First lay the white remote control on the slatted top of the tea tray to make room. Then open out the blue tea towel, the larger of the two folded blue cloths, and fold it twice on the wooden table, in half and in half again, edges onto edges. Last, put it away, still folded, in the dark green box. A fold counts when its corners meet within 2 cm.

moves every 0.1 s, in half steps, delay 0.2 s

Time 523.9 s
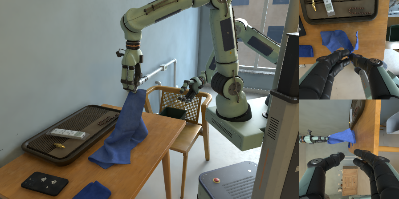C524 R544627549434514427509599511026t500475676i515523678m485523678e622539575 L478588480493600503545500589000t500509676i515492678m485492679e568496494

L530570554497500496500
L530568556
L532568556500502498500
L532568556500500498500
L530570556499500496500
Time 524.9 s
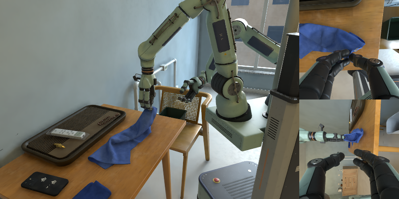C524 R544627549433514427509599511026t500475676i515523678m485523678e622539575 L494625509499600500545500589000t500509676i515492678m485492679e561498495

L520544540
L519540536
L519540536
L519540536
L517538536
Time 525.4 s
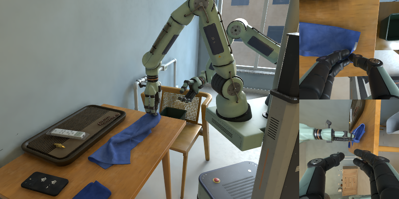C524 R544627549433514427509599511026t500475676i515523678m485523678e622539575 L501640521500600499545501589000t500509676i515492678m485492679e550502494

L517536534
L516532530
L511518519
hold
hold
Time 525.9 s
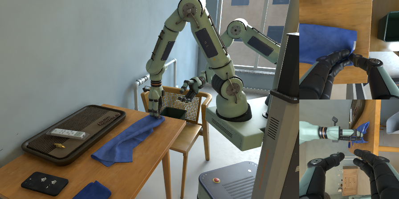C524 R544627549433514427509599511026t500475676i515523678m485523678e622539575 L505648529500600499545501589000t500509676i515492678m485492679e541506493

hold
hold
L507498495497500490500
L517494492491500481500
L521490491488500473500
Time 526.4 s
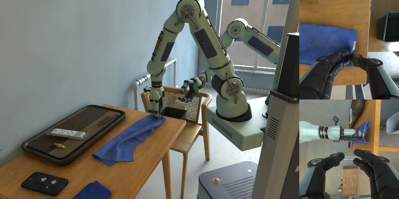C524 R544627549434514427509599511026t500475676i515523678m485523678e622539575 L505649530500600499545501589000t500509676i515492678m485492679e541507493

L521490491486500472500
L510500497486500472500e445536494
L498512502486500474500
L489520506489500475500
L487520508491500481500
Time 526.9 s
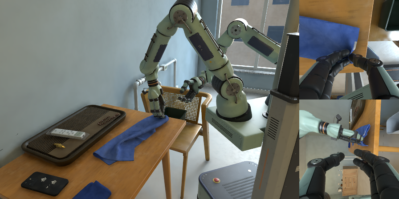C524 R544627549433514427509599511026t500475676i515523678m485523678e622539575 L510648528523597489545500589000t500509676i515492678m485492679e534511493

L491512505494500489500
hold
hold
hold
hold
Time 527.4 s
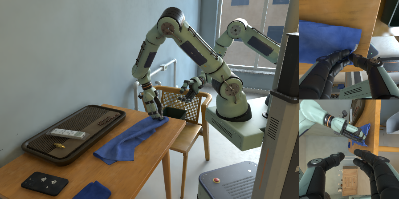C524 R544627549433514427509599511026t500475676i515523678m485523678e622539575 L508651529534593483545500589000t500509676i515492678m485492679e521521493

Lt500491495i500506497m500508496
L500500500t500502498i500497499m500498498
Lt500513500i500486500m500487499
Lt500517501i500483501m500483500
Lt500515501i500484501m500484501
Li500492501m500492501
Lt500502500m500497500
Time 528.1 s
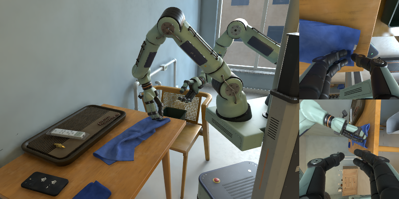C524 R544627549434514427509599511026t500475676i515523678m485523678e622539575 L508651529534593483545500589016t500520676i515482677m485482677e521521493

hold
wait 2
R509498505t500497500i500503500m500503500 L496474499
R515494508 L492450497
R520490511502498500500t500498500 L487438494500502502500
R518490512508496503500 L482442486503506504500
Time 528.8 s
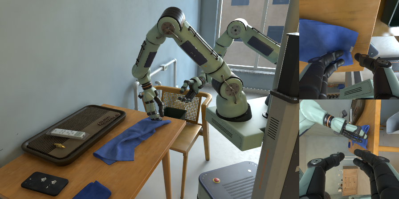C524 R544627550434514427509599511028t500474676i515524678m485524678e623538576 L507648529534593483545499589031t500527676i515474678m485474678e525518493

R511490509525492509500 L476452471507514507500
R509488507543488516500e516462468 L476460457512524512500
R507486505553484519500e516454455 L473468447514530516500
R507486505557484520500e519452451 L468472444515530518500
R505486505557484520500 L468474442514530516500
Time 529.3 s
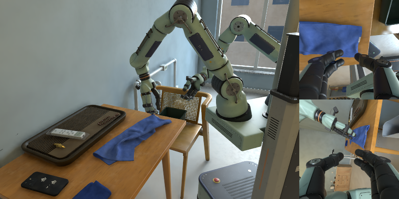C524 R548625552436522426502596527031t500473676i515526678m485526678e626533573 L502636523527595485554498584031t500527676i515474678m485474678e535510492

R504488501557484520500 L469474440515532518500
R502488502555484519500 L469476438515532518500
R502488500555482519500 L469478438515532518500
R498490498555478519500 L471484437512532514500
R495492493551472517500e513476448 L473488437510532511500
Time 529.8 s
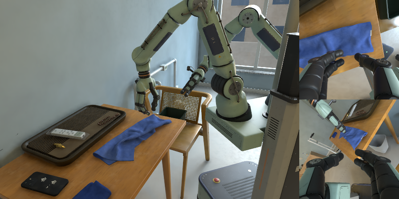C524 R549622553440547435479569569031t500473676i515526678m485526678e632521561 L494629508508599494575498566031t500527676i515474678m485474678e552501493

R488496489546466512500 L473492437505532505500
R482498484544460510500 L473496439500534502500
R477502481544456508500 L475500439500534500500
R477502477542456508500 L479502436500534500500
R476502475542456508500 L479504434500534500500
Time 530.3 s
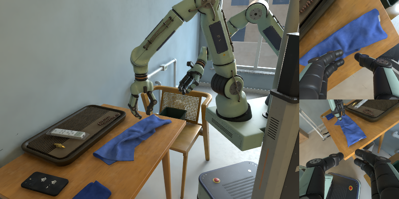C524 R547621552449565444450530581031t500473676i515526678m485526678e635516550 L486626492500600500591500541031t500527676i515474678m485474678e555500492

R476502475544456508500 L479504436498534500500
R477504477544456508500e485508450 L479506438498532500500
R476506475542456508500e485512448 L477508437500534500500
R472510472539454505500e479520448 L477510439500536500500
R465514464538452501500 L478512441500536502500
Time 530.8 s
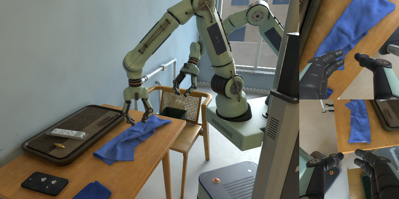C524 R541623545465583457418495556031t500473676i515526678m485526678e631518537 L480627474500600500600500509031t500527676i515474678m485474678e547504488

R454520458538452495500 L478514444498538502500
R447528451535452489500 L478516446498540500500
R445532449535452487500 L479520450500542500500
R447534451533452487500 L479520452500540500500
R453530452529456490500 L482518454500538500500
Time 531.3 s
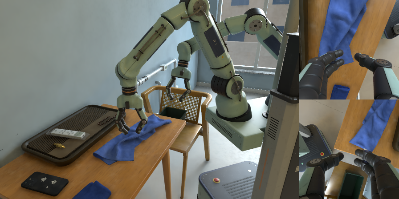C524 R532627537481594473403486517031t500473676i515526678m485526678e622528527 L474631461500600500598500478031t500527676i515474678m485474678e542507484

R456528458527460490500 L484518458498534500500e480518472
R461524465523466493500 L485516466498528500500
R472520472519474493500 L488510473500522502500
R483512482512484496500 L494506485500514502500
R493504493504492499500
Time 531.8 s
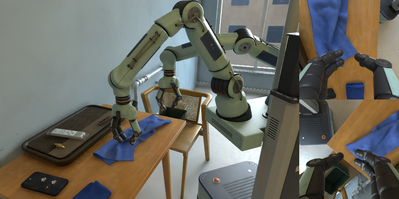C524 R520635526498600495403497477031t500473676i515526678m485526678e608549518 L470636449500600500585499448031t500527676i515474678m485474678e535513477

L500500500500502500500
hold
R500500500
hold
R500500500
